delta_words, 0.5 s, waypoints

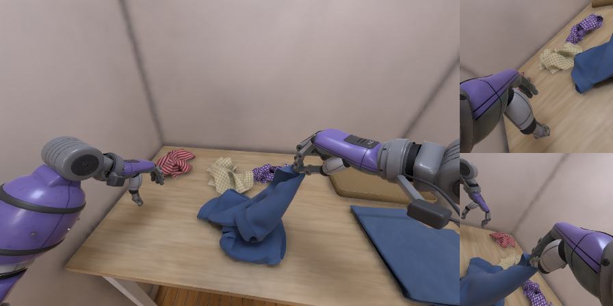R 157 235 275, -30 86 40, -51 -50 69, 0, tips 18 45 122, 23 51 124, 6 53 125, -10 43 56. L -239 378 336, 0 100 0, -33 0 -94, 70, tips 15 -4 124, 21 -89 126, 4 -90 125, -13 -90 121. Base. Head 6 35. Camera 1341, 0 58 81, 100 0 0

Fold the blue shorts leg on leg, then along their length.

R right 3 down 1 tipaway 0t500515493i498492497m500490495r500500500 L right 0 tipaway 0 open 1t500500500i500500500m500499500r500500500 E500506
